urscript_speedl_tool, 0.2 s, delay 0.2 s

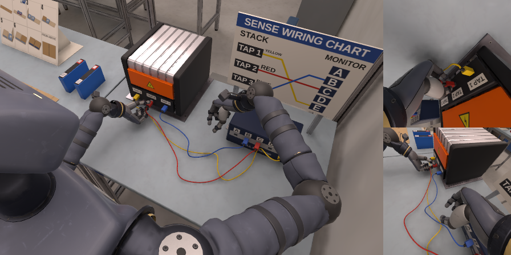R 77 686 520, -33 89 -31, -38 17 91, 13, tips 15 27 124, 15 67 126, 6 43 74, -10 40 66, -21 39 60. L -179 780 699, 75 10 65, 0 -99 14, 2, tips 13 -34 124, 16 -57 126, 6 -45 63, -10 -43 56, -22 -42 51. Base. Camera 1692, 0 80 60, 100 -1 0

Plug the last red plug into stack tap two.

speedl(in_tool([0.000, 0.000, 0.000, 0.00, 0.00, 0.00]), a=5) # right
rq_move(220) # right
set_thumb([0.000, 0.000, 0.000]) # right
set_index([0.000, 0.000, 0.000]) # right
set_middle([0.000, 0.000, 0.000]) # right
set_ring([0.000, 0.000, 0.000]) # right
set_little([0.000, 0.000, 0.000]) # right
speedl(in_tool([0.006, 0.004, 0.020, 0.00, -0.03, -0.15]), a=5) # left
rq_move(255) # left
set_thumb([0.000, 0.000, 0.000]) # left
set_index([0.000, 0.000, 0.000]) # left
set_middle([0.000, 0.000, 0.000]) # left
set_ring([0.000, 0.001, -0.006]) # left
set_little([0.000, 0.000, 0.000]) # left
set_base([0.000, 0.000, 0.00])
